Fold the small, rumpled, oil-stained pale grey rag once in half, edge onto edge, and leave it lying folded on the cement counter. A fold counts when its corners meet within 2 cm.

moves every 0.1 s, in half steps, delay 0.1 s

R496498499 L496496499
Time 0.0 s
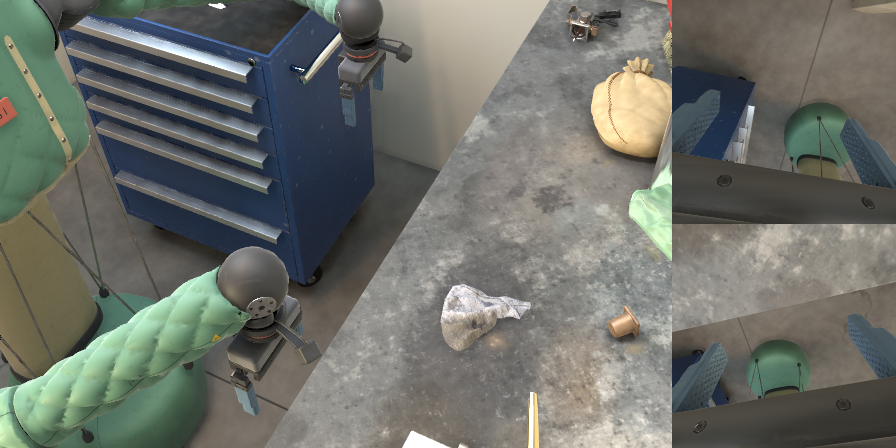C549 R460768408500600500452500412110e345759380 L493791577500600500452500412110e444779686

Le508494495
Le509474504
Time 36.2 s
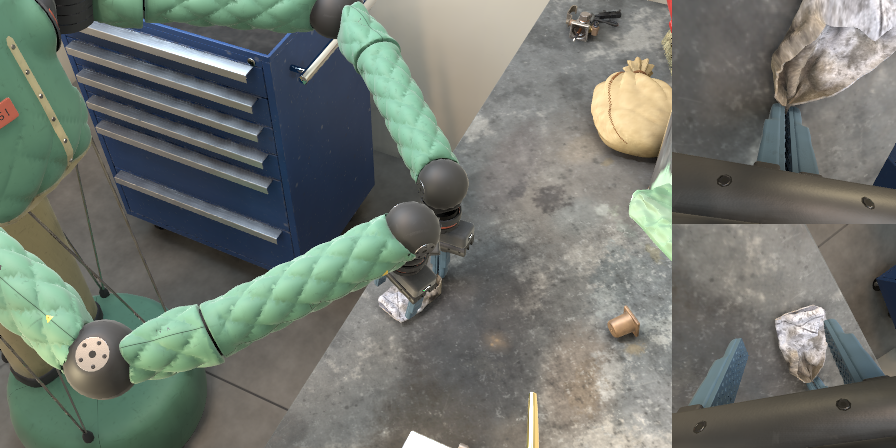C549 R504808470488598514437481576070e392769420 L526831501499599488412504547002e477761623

L496504500
L497504501499500497500
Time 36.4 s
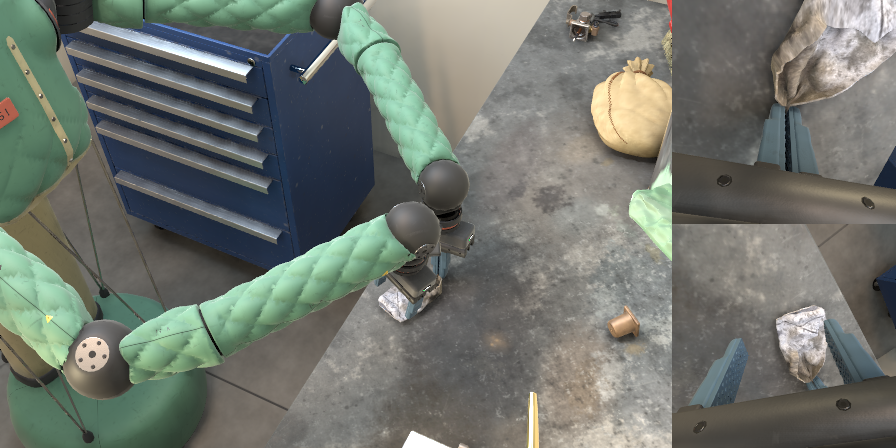C549 R504808469488598514437481576070e392769420 L526831501499599488412504547002e477761623

hold
hold
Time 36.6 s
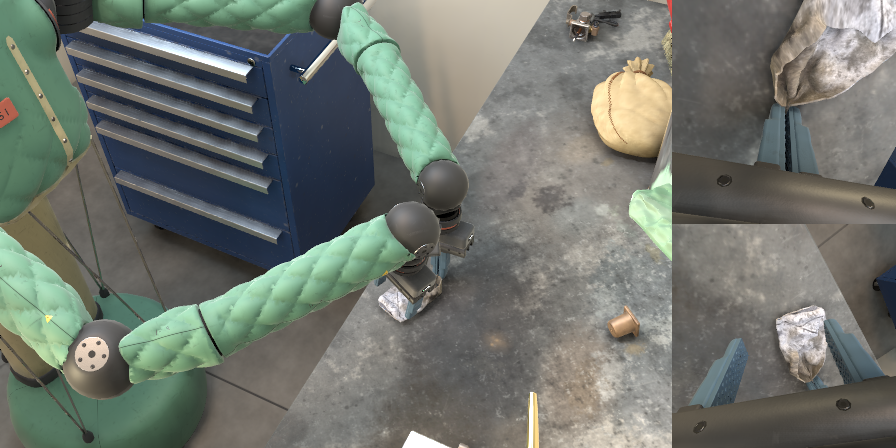C549 R504808469488598514437481576070e392769420 L526831501499599488412505547002e477761623

hold
L496502500494498487500
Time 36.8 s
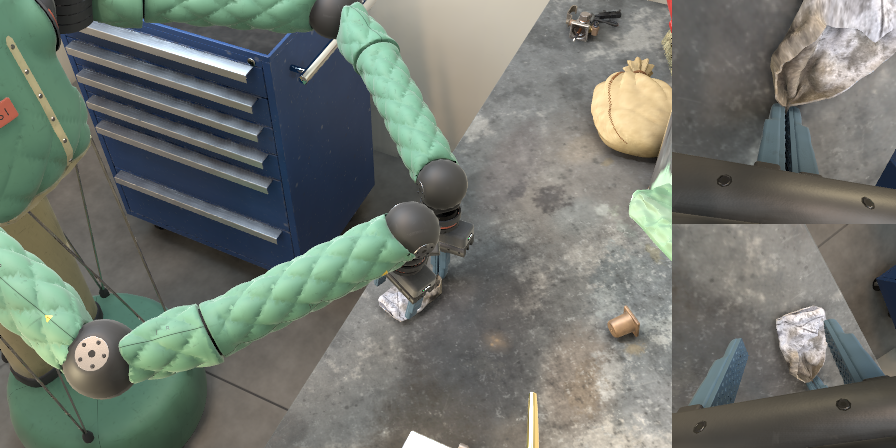C549 R504808469488598514437481576070e392769420 L526831501500599487412506547002e477761623

L496500500487496472500
L495500502483496466500
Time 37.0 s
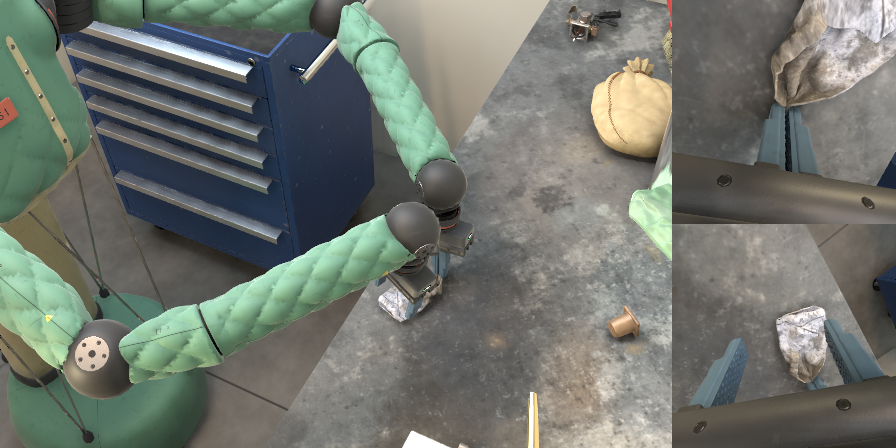C549 R504808469488598514437481576070e392769420 L526831501502599486412509547002e477761625

L493498502481496465500
L494498500481496465500
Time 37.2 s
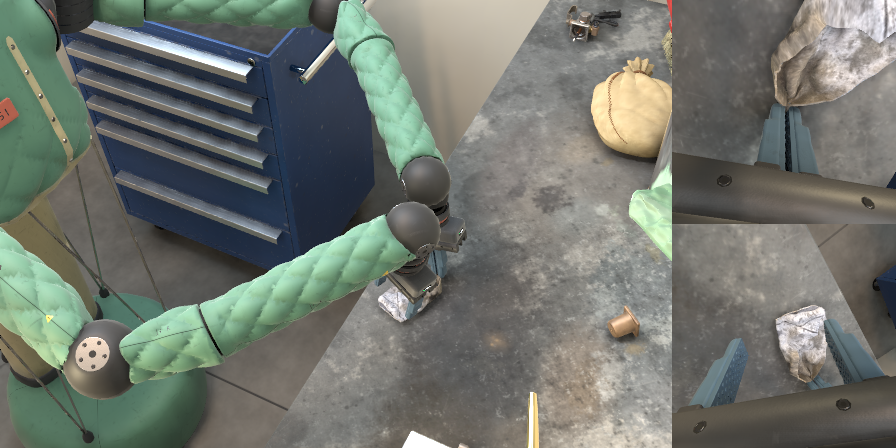C549 R504808470488598514437481576070e392769420 L526831501515597481413522544002e476762630

L494498500481496465500e489516528
L494496498482496468500
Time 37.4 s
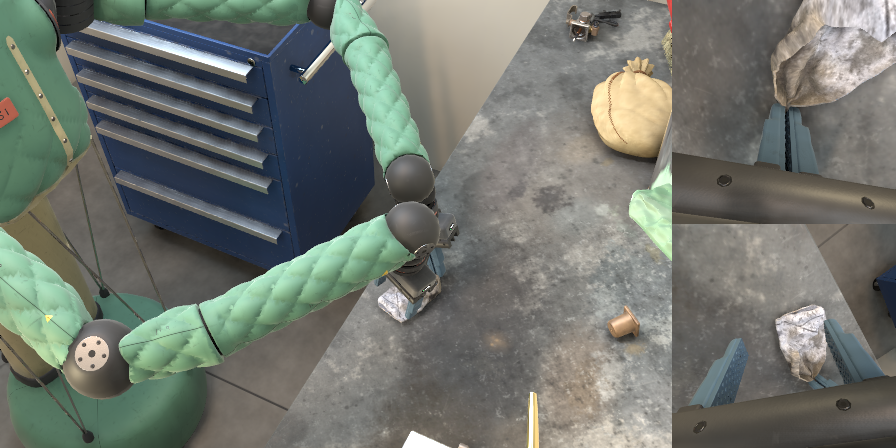C549 R504808469488598514437481576070e392769420 L526831501526593475416535541002e475763635

L496496500485498473500
L496498500491500484500
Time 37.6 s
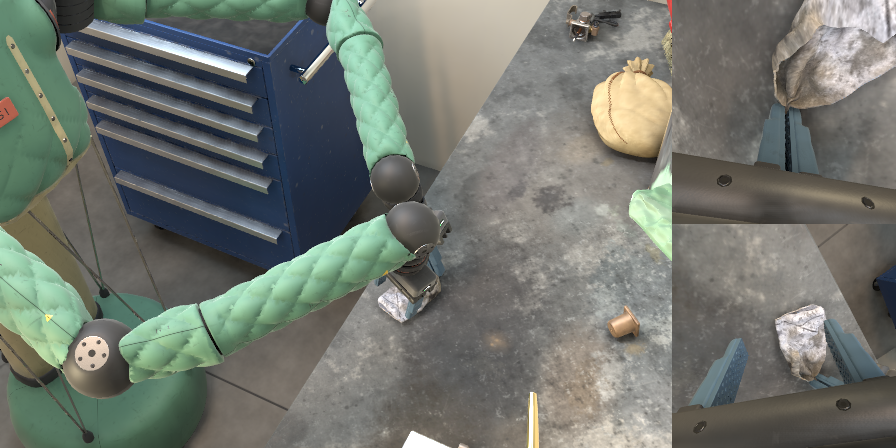C549 R504808469488598514437481576070e392768420 L525831501537588469420547537002e473764639

hold
hold
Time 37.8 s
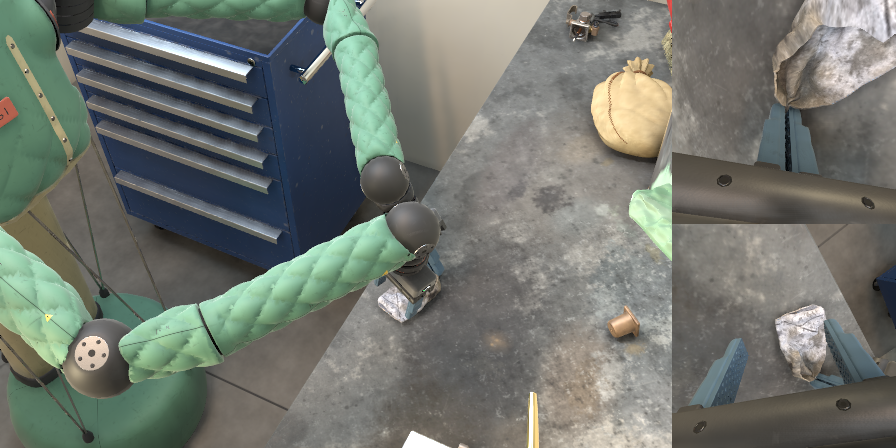C549 R504808469488598514437481576070e392769420 L525831501544583466424554535002e472765641

L497498501500500500514
L499494504500500500510
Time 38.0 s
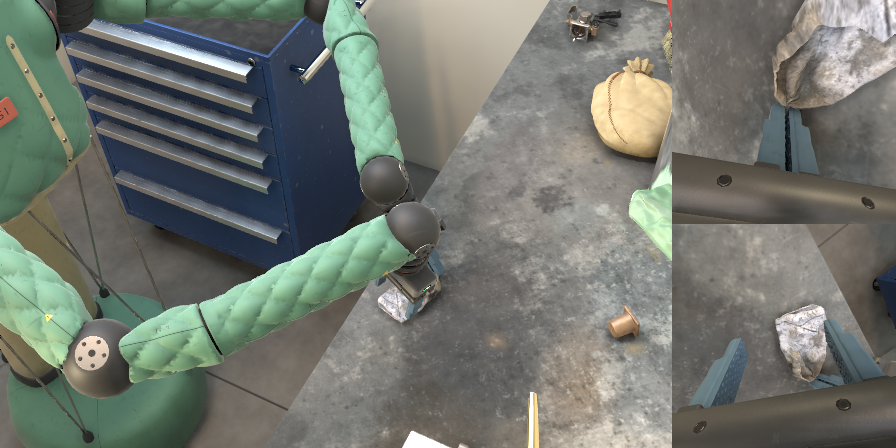C549 R504808469488598514437481576070e392768420 L525831501544583466424554535002e472765641

L500492506
L500496513499500504500
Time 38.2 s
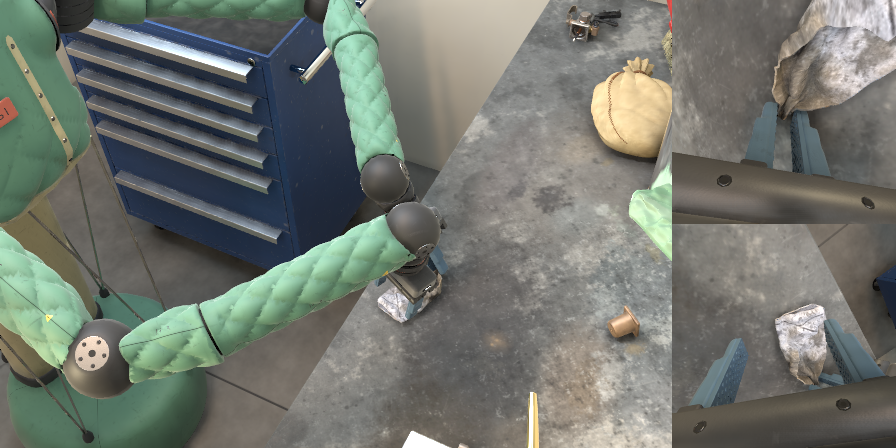C549 R504808469488598514437481576070e392768420 L526830501544583466424555535012e472765641

L506490519495500507500
L512482526495500513518
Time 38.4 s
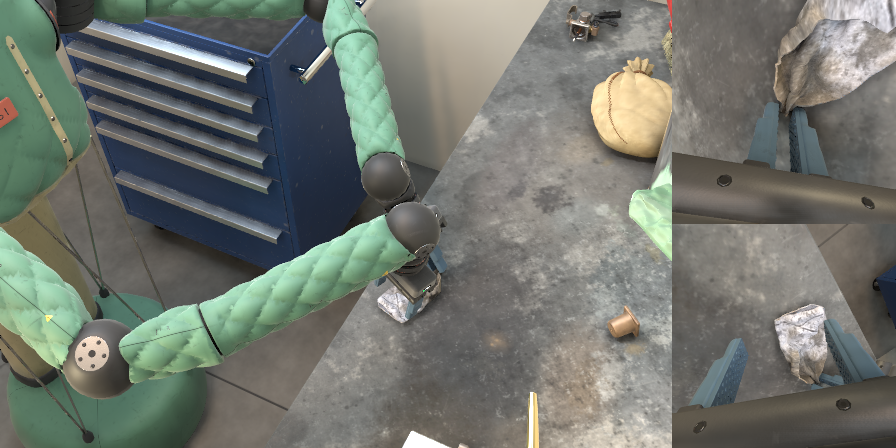C549 R504808469488598514437481576070e392769420 L526830503543583465423554535012e472765643

L509466522498502523500
L504452518499504532533
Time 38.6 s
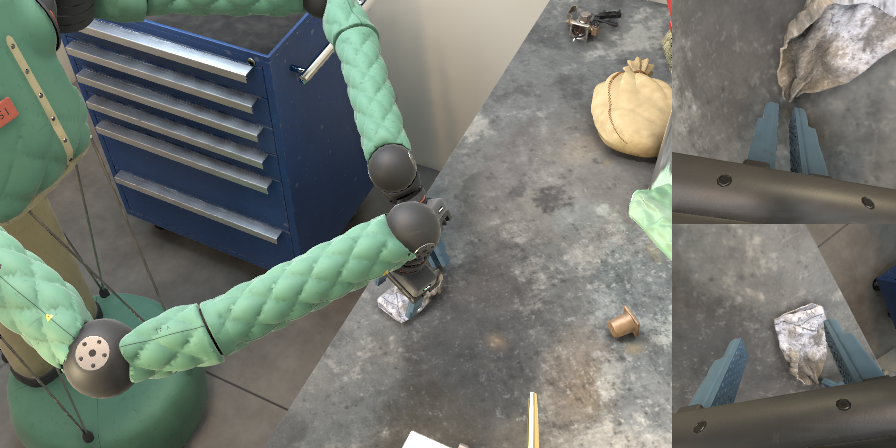C549 R504808470488598514437481576070e392769420 L527828505538585463420550534018e471764645

L496450509499506532500
L492460504499506525515
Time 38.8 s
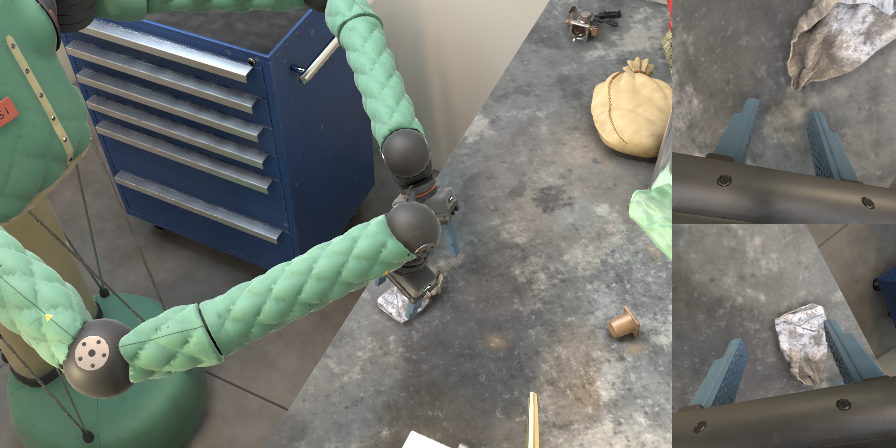C549 R504808469488598514437481576070e392768420 L528823507527589462416541535045e472761647

L492466504498506523500
L494468504499506521500e506494483
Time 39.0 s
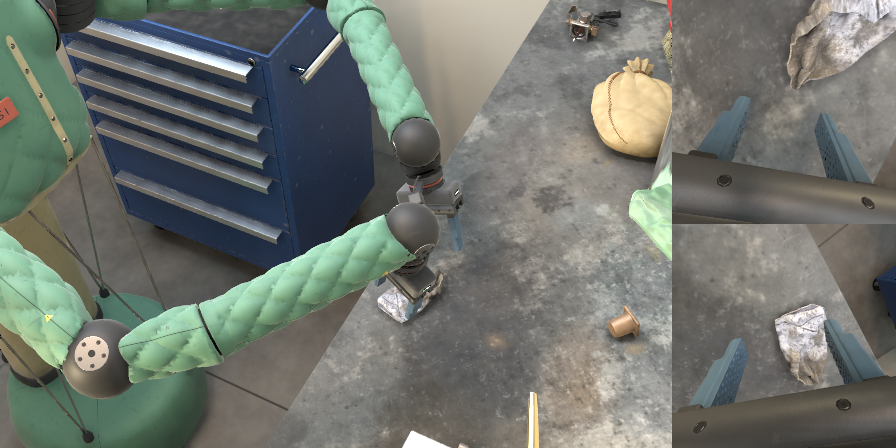C549 R504808469488598514437481576070e392769420 L527820507518590462413533537060e472759647

L497478503499504515500e506496483
hold
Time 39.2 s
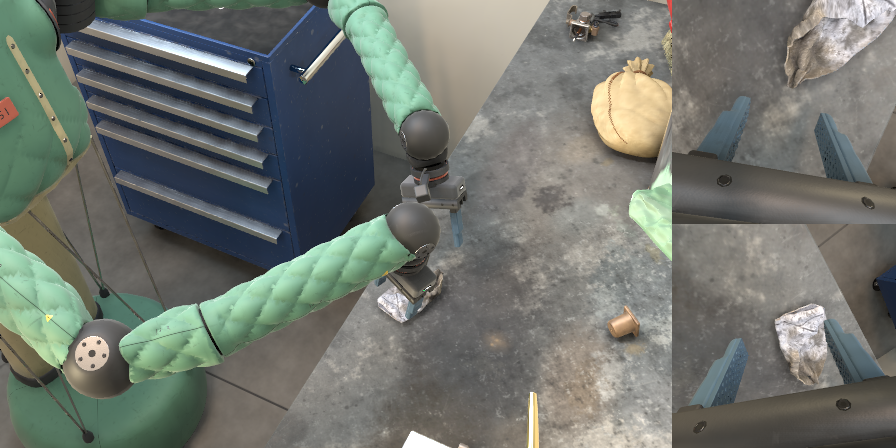C549 R504808469488598514437481576070e392769420 L527817508511591460412527538060e472758647

hold
hold
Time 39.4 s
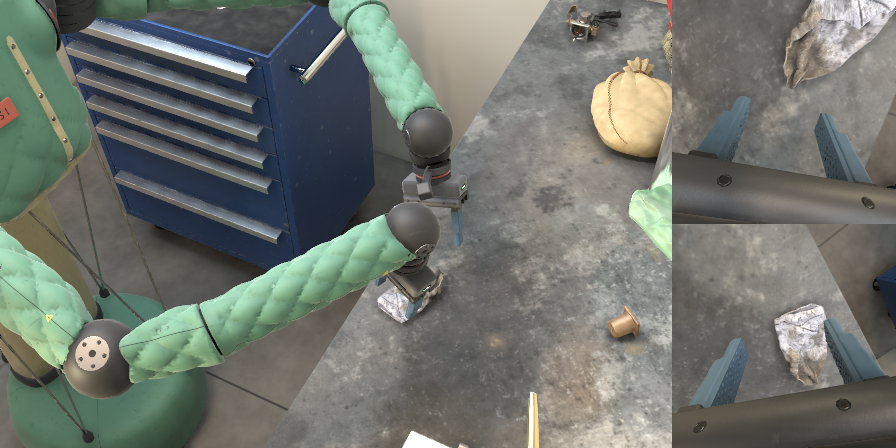C549 R504808470488598514437481576070e392769420 L527817508510591460411526538060e473757647

L496496500
hold
hold
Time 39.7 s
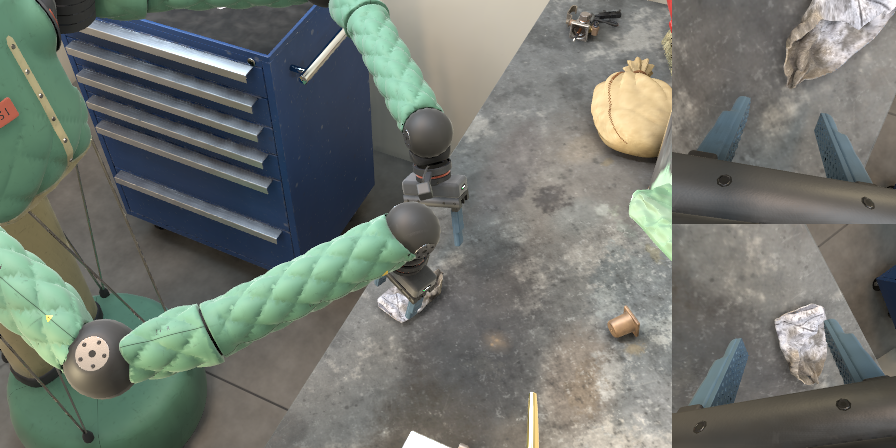C549 R504808469488598514437481576070e392769420 L527817508510591460411526538060e473757647

hold
hold
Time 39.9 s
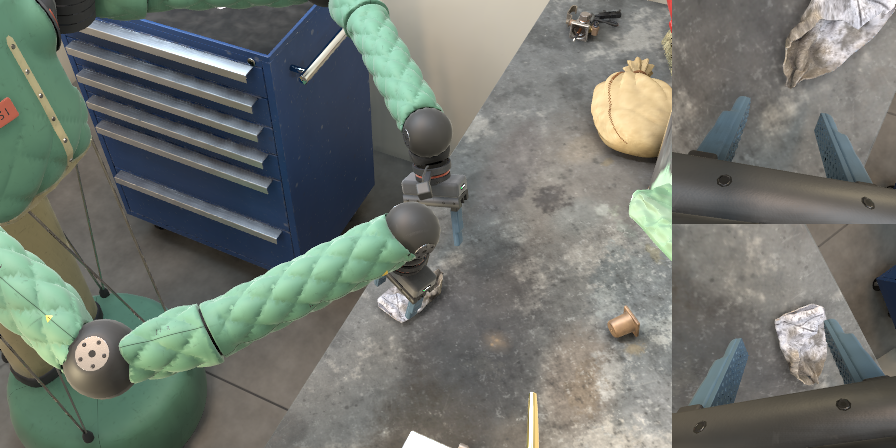C549 R504808469488598514437481576070e392769420 L527817508510591460411526538060e473757647

hold
hold
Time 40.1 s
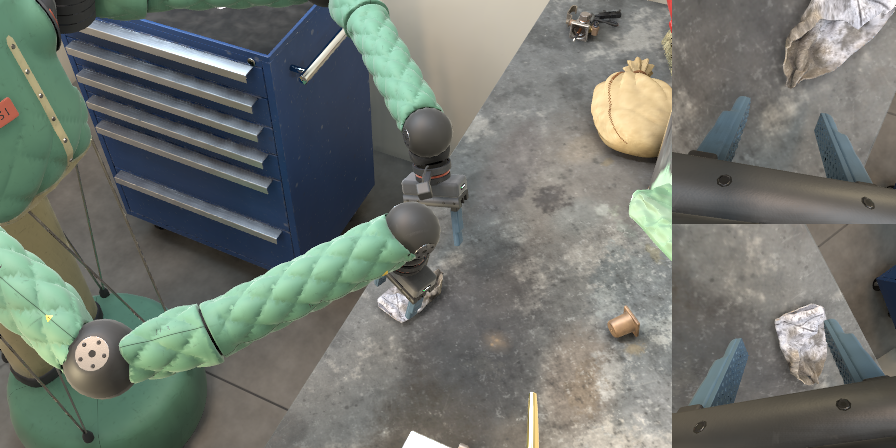C549 R504808469488598514437481576070e392769420 L527817508510591460411526538060e473757647

L498496499
hold
